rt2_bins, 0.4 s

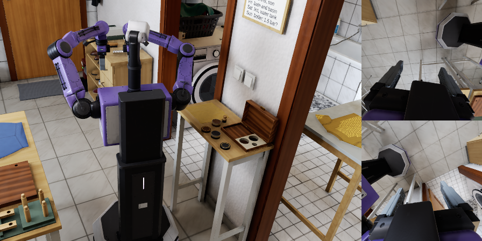R 459 -68 214, 0 0 -100, 99 -12 0, 94. L 481 96 212, 0 0 -100, -99 12 0, 94. Base. Camera -1395 314 1011, 79 -31 -53, -32 -94 8

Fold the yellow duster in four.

0 128 128 128 128 128 128 0 128 128 128 128 128 128 0 131 128 125
